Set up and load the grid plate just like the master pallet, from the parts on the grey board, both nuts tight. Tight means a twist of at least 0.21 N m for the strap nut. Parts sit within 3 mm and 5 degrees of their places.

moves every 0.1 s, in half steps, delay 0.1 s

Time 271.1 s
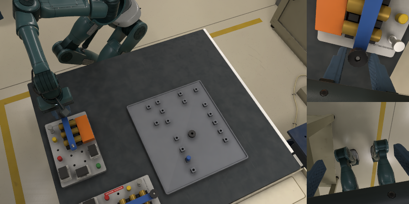C559 R349705475502600499437502577110e323680538 L426741379501600499410500457037e397677447

hold
L500500500500500500497
hold
L500500500500500500497
hold
L500500500500500500497
hold
L500500500500500500497
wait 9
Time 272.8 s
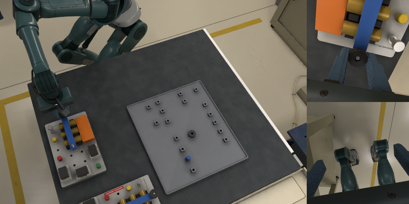C559 R349705475502600499437502577110e323680538 L426741379501600499410500457029e397677447

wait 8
L500500500500516500500
L500500500500546500500
L500500500500570500500
L500500500500578500500
L500500500500578500500
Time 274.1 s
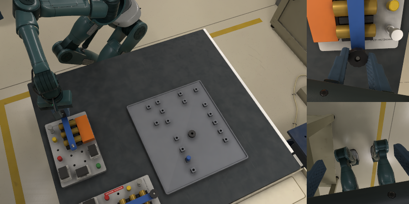C559 R349705475502600499437502577110e323680538 L426741378500600498400500494029e397675448

L500500500500580500500
L500500500502580499500
L500500500502580499500
L500500500500578500500
L500500500500578500500
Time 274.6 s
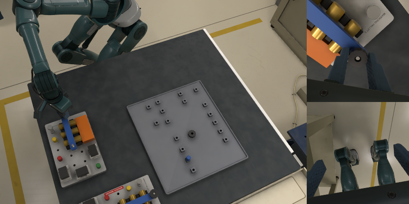C559 R349705475502600499437502577110e323680538 L425741377500600499423500563029e399672448

L500500500500580500500
L500500500500580500500
L500500500500578500500
L500500500500578500500
L500500500502580499500
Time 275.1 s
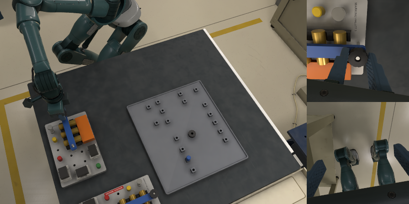C559 R349705475502600499437502577110e323680538 L425741377499600499486500599029e401668448

L500500500502580499500
L500500500500578500500
L500500500500578500500
L500500500500580500500
L500500500500580500500
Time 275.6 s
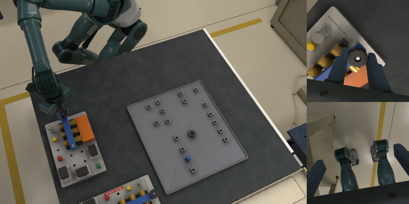C559 R349705475502600499437502577110e323680538 L424741377500600500557500582029e404663447

L500500500502578499500
L500500500502564499500
L500500500500534500500
hold
hold
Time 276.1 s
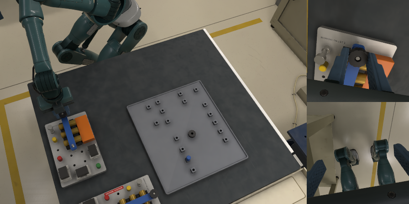C559 R349705475502600499437502577110e323680538 L423741378500600501591500542029e407659446

L500500500500500500516
hold
hold
hold
hold
